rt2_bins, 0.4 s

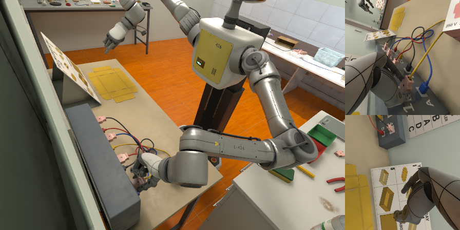R 516 -359 254, 31 -46 -83, 82 57 -1, 30, tips 13 19 134, 16 83 135, 7 47 80, -11 43 71. L 703 330 134, 51 -7 -86, 15 99 1, 15, tips 15 -28 134, 16 -71 135, 7 -48 67, -11 -47 60. Base. Camera 834 571 686, -50 -54 -67, -81 57 14

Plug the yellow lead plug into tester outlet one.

0 128 128 128 128 128 128 182 128 128 128 128 128 128 128 128 128 128 128 128 135 128 127 128 128 128 255 127 129 128 128 128 128 128 128 128 128 128 128 128 128 128
